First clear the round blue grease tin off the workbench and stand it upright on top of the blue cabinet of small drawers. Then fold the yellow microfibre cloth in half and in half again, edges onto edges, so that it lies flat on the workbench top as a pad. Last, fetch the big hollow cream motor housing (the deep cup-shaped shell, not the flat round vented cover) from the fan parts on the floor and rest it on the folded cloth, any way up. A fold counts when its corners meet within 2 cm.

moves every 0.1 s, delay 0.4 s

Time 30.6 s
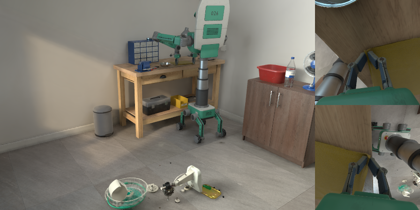C519 R618670999499600500529500404005e647539999 L560670999500600501470499596004e494577999

R492469532495500498500 L492468532496500499500e504489503
R493470530495500498500 L492469530496500499500
R494475524496500499500 L492475524496500499500
R495481518497500499500e518508512 L495481517497500499500
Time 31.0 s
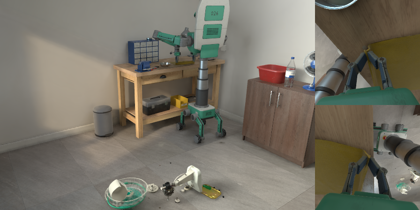C519 R618662999501600496529496405005e658537999 L559662999501600496470505595004e495573999

R497489509e509507507 L498489508
hold
R501499499
L500499499
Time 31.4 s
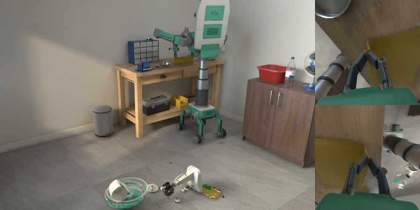C519 R615651999502599489529489405005e674540999 L556651999503599490470511595004e497568999

hold
L501499500
L501499500
R501500499
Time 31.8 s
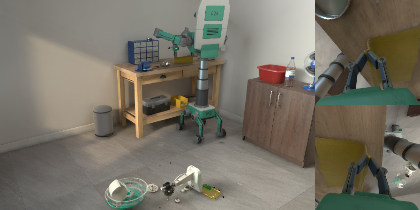C519 R614650999503599489529489405005e676541999 L555649999503599489471511595004e498567999

hold
L501499499
hold
hold
R497496511497500500500 L497496511497500500500
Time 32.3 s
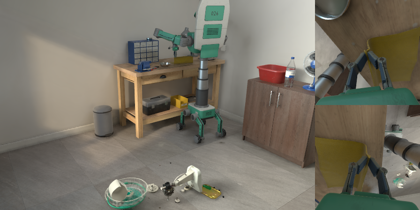C519 R614650999503599489529489405005e676541999 L555649999503599489470511595004e498567999

R492494524495499499500 L492494524495499499500
R488494536492499498500 L488495536493499498500e513508521
R486498541491499498500 L486499541492499498500e517515527
R487510540491499498500 L487511539492499498500e521522532
R489522536493499498500 L489523535493499498500e523527532
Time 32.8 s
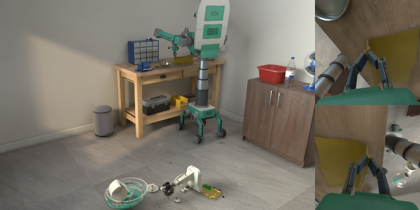C519 R612649999503599487529487405005e677542999 L554649999504599487470514595004e499567999

R491531531494500498500 L491531531493500498500e525531530
R491533528494500498500 L491533528494500499500e527532528
R493530523495500498500 L493530523495500499500e527532526
R495524519496500499500 L494524518496500499500
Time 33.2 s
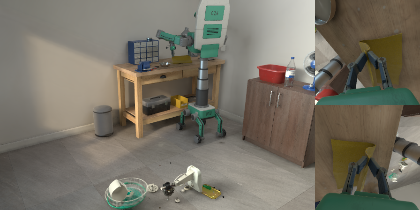C519 R607651999507596474530474408005e677554999 L548651999508597475470526592004e505572999

R496517513497500499500 L496517513
R498512509 L498512509499500500500
R499505504 L499505504
R500500501500500500500
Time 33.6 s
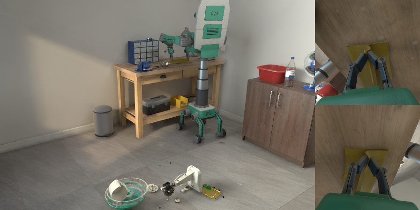C519 R603665999510594466529465411005e671571999 L545665999510594466470535589004e516585999

hold
L500499498
hold
hold
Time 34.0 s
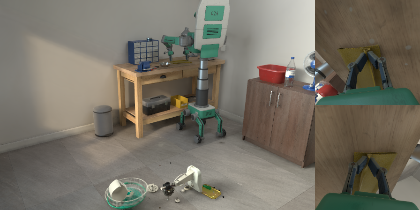C519 R602669999510593464529463412005e667578999 L544669999511593465470537588004e522590999

hold
R500498498 L500498498
hold
hold
hold
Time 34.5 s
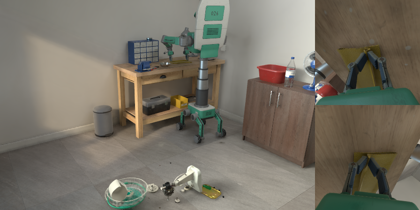C519 R602669999510593464529463412005e667578999 L544669999511593465470537588004e521590999

R502498499500500500536 L501499498500500500532
hold
R501499499
hold
L500498499
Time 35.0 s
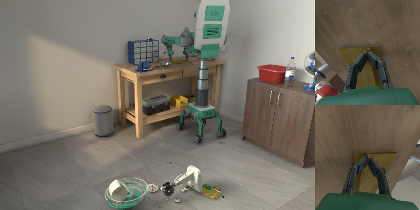C519 R602669999510593464529463412004e667578999 L543669999511593465470537588004e521590999

hold
hold
hold
hold
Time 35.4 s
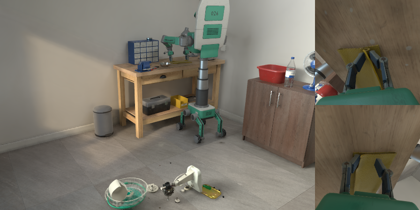C519 R602669999510593464529463412041e667578999 L543669999511593465470537588025e521590999

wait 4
Re504514503
Re509521505
Re510526505 Le504503502
Re509527504 Le504503502
Re507529503
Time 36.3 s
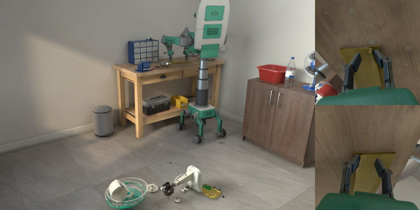C519 R602669999510593464529463412041e667578999 L543669999511593465470537588036e521590999

Re507526501
R501499499e505527500
R499491503e499517499 L499490503
R498484507 L498483508
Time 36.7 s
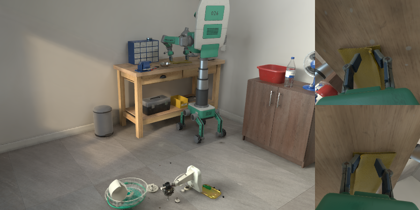C519 R602669999510593464529462412041e672587999 L543669999511593465470537588036e521590999

R497473509501505500500 L497470509500495502500
R498468504503511499500 L500463503501487504500
R499467498505517498500 L500458494502478505500e485476489
R497468494505521497500e507483502 L500456486503473506500e476473480
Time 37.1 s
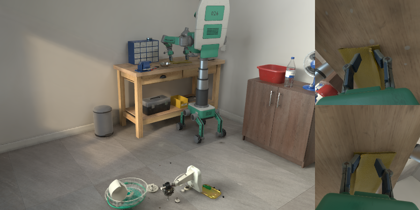C519 R602668999510593464529462412041e675596999 L543667999511593465470537588036e522590999

R490474489505523497500e501487500 L498457475503471506500
R483480484505523497500e492488498 L496458464503471507500
R475487478506523497500e483489495 L495461456503470507500
R469492474506524497500e476490492 L494462454503470506500
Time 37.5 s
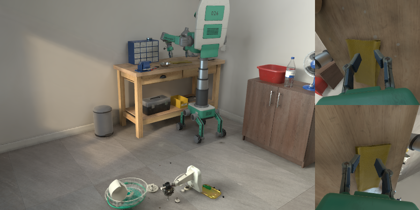C519 R601655999506594467512467407041e677588999 L543653999513594469449533580036e520581999

R467498472505524497500e470493490 L494465454502470506500
R467498474505523497500e469493488 L494464455502471507500
R468498475506523497500e469496487 L495465456502471507500
R469499474506524497500 L496465456502470507500
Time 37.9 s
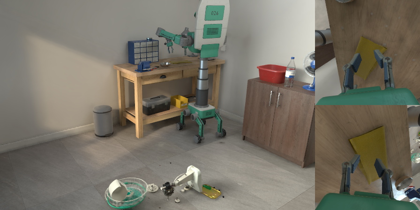C519 R592648999500596474478474406041e676582999 L541636999514597480418522552036e505566999

R469499474506524497500 L496464456503470507500
R469500475506523498500 L496464456502471507500
R469498475506523498500e464496477 L496466458502472506500
R469498475505523498500e464500475 L496469463502474506500
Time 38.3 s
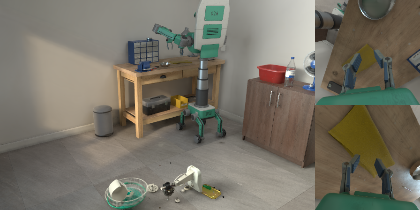C519 R578648999497598482447483417041e665578999 L538622999511599490402512514036e496554999

R470499476505523497500e464503472 L497475470501480505500
R472499477505522497500e466506471 L498481478500485503500
R477499481505518498500e471505473 L500489487500491502500
R483499486504514499500e478505478 L501494495
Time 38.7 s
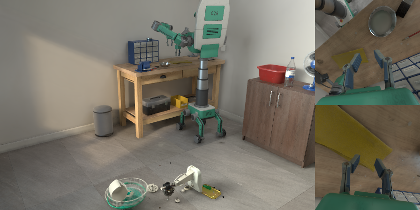C519 R564648999497600491421492439041e650575999 L536608999504600498404504473036e493544999

R491499492502508500500
R498498496
hold
hold
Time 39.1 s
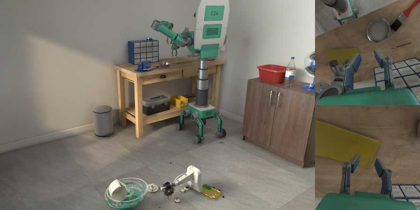C519 R552648999500600499407500463041e637576999 L534602999500600500411500455036e493541999

hold
hold
hold
R502499500 L502498500
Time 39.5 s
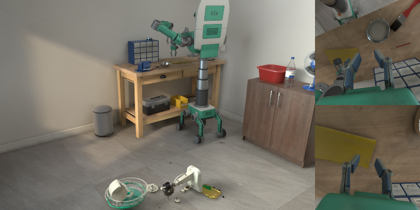C519 R550648999500600499405500468041e634576999 L534601999500600500410500455036e493541999

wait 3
R500509506
R499520512
R498531517501501500500
R497536518
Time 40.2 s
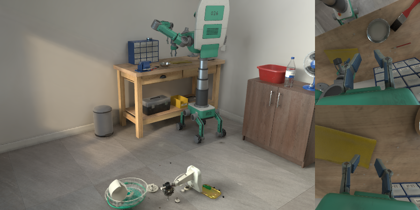C519 R550649999500600499405500468041e634576999 L534601999500600500410500456036e493541999

R498535514e491532490 Le499502500
R500529507
R501522503
R502514500
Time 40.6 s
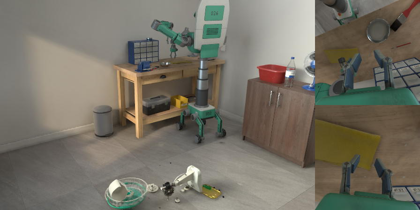C519 R549658999500600500405500468041e632581999 L534601999500600500410500456036e493541999

R502507499
hold
hold
hold
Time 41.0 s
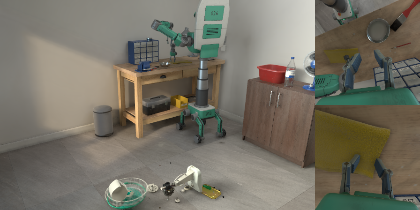C519 R548671999500600500405500469041e630591999 L534601999500600500410500456036e493541999

hold
hold
R502501499
hold
hold
R502501499
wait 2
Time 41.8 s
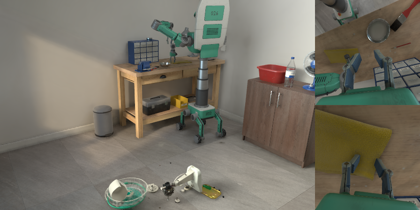C519 R548672999500600501405500468041e630592999 L535601999500600500410500456036e493541999

R502501499500500500490
R502501499500500500490
R502502499500500500490
hold
R502501499500500500490
R502501498499500500490
R502502498499500500490
R502502499500500500490
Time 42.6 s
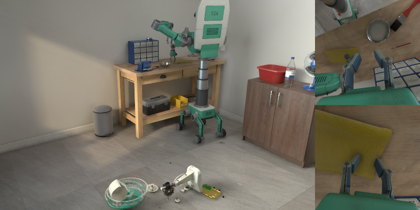C519 R548672999500600501405500468033e630593999 L535601999500600500410500456036e493541999

R502501499500500500490
R502501499500500500490
R502502499500500500490
R503501499500500500494
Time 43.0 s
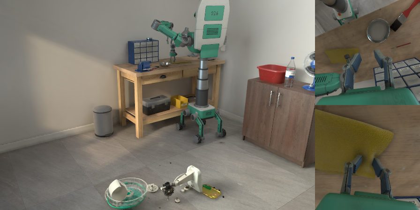C519 R548672999500600500405500468022e630593999 L535601999500600500410500456036e493541999

R503501499500500500494
R503501499500500500495
hold
hold
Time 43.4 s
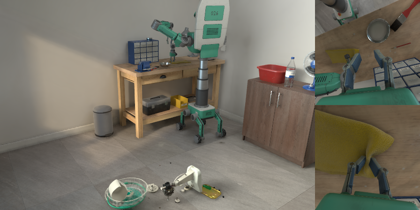C519 R548672999500600501405501468009e629593999 L534601999500600500410500456036e493541999

R507490501499500502500
R513480503498500504500
R519475506498500505500
R522474506498500505500
R524475506498500505500e529483525
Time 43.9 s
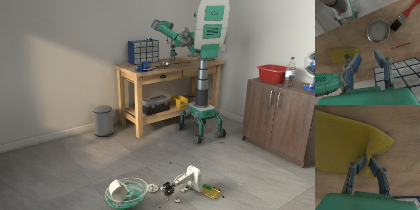C519 R548672999500600501405500468008e630592999 L534601999500600500410500456036e493541999

R524476507497500505500
R525477507497500505500
R524477507498500505500
R521480506498500505500
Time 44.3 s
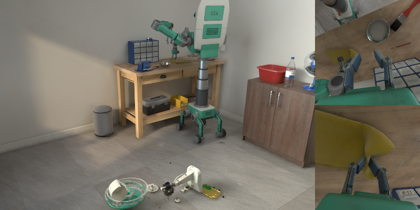C519 R554663999494600499405494468008e640583999 L534601999500600500410500456036e493541999

R517483505498500504500
R510489503
R504495500
hold
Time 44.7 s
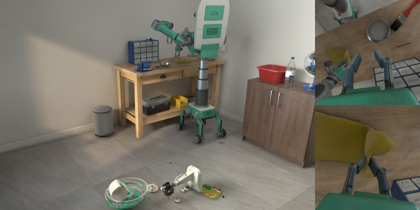C519 R564654999486599496406486469008e653575999 L534601999500600500410500456036e493541999

hold
hold
R511497503499500505500e517505509
R521495506498500510500
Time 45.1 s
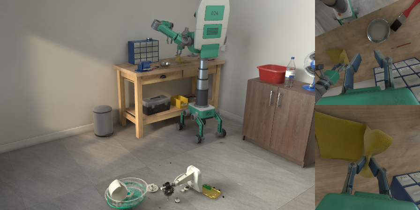C519 R568650999483598494407482469008e659572999 L535601999500600500410500456036e493541999

R529496509496500514500
R532500509495500515500
R531511509496500513500
R528520508496500512500e540524512
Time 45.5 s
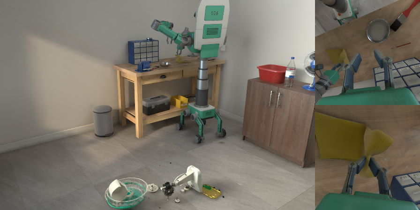C519 R569650999481598494407481469008e661572999 L534601999500600500410500456036e493541999

R524526506496500511500e535529509
R522528506496500510500e532529506
R519525505497500509500e527526504 Le500500503
R516519505498500507500e523522503
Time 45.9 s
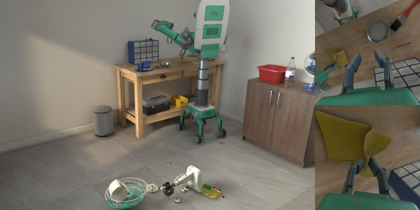C519 R581651999463592490413461470008e682574999 L535601999500600500410500456036e493541999

R512513504499500506500e518516501
R510513501499500504500e512515500
R506505500499500503500
R503500500
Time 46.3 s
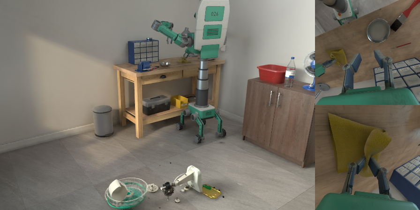C519 R590663999450586485419448473008e696585999 L534602999500600500410500456036e493542999

hold
hold
hold
hold
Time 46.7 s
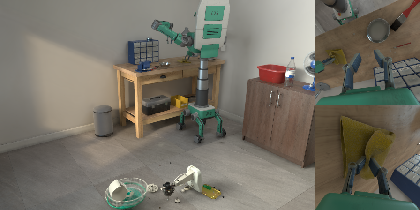C519 R594667999445582484422443474008e702590999 L534601999500600500410500456036e493541999

R501499499500500500537
hold
hold
R502498500
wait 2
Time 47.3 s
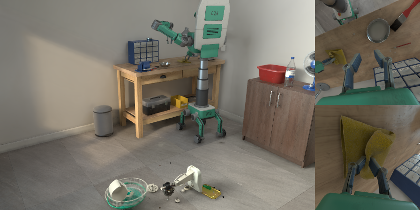C519 R594668999445582484422443474008e702590999 L534601999500600500410500456036e493541999

hold
hold
hold
hold
